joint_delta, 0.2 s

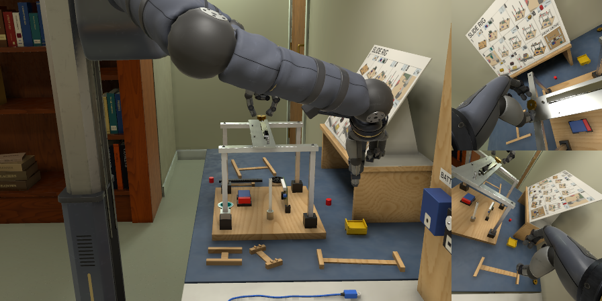R joints 51 56 -72 80 117 -48 -73, 530 -262 1034, 4 13 -99, 31 94 14, 44, tips 15 18 124, 24 76 125, 6 76 125, -10 40 66, -21 39 60. L joints 56 38 -96 136 17 -103 106, 369 108 1086, 0 -1 -100, -98 -20 0, 31, tips 15 -24 124, 24 -70 126, 7 -70 126, -10 -40 66, -21 -39 60. Torso joints 940. Base. Camera 251 -1112 1362, 1 95 -30, 100 -2 -2

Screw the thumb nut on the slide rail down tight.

R503502500504499499505501t500500500i500500500m500500500r500500500l500500500 L478451533475529399586501t500500500i500500500m500500500r500500500l500500500 T497 B500500500
